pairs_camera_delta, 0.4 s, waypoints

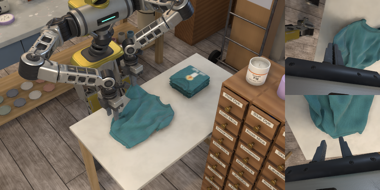R -132 90 1402, 5 74 67, 73 43 -53, 35. L -46 -60 1566, 7 76 64, 70 42 -57, 3. Base. Camera 1139, -2 -72 -70

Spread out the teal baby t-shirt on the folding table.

R: position x=-16 y=+3 z=+15 rotation rx=-0.6 ry=-7.3 rz=-7.2 | L: position x=+9 y=-17 z=+4 rotation rx=+1.4 ry=+2.9 rz=+3.1 grip=-3 | base forward=+0 left=+0 turn_left=+0.0
